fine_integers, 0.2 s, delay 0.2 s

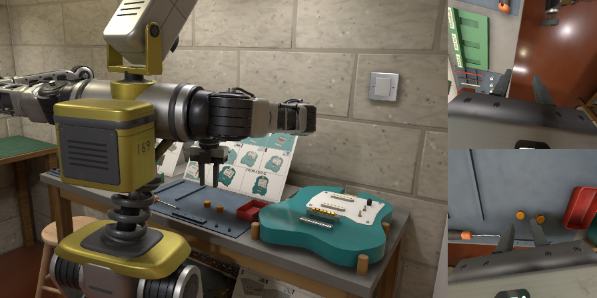R 377 -36 83, 0 0 -100, 6 -100 0, 34. L 306 373 202, 0 0 -100, -97 26 0, 44. Base. Camera -687 -487 503, 90 34 -26, 36 -93 1
37669,-3605,8273,31398,885,-48,3391,30609,37305,20185,-19139,24905,36,4442,0,0,0

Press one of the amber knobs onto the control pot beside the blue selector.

37511,-3113,5838,31373,886,-40,3034,30580,37284,20188,-19132,24935,12,4442,0,-2,-3
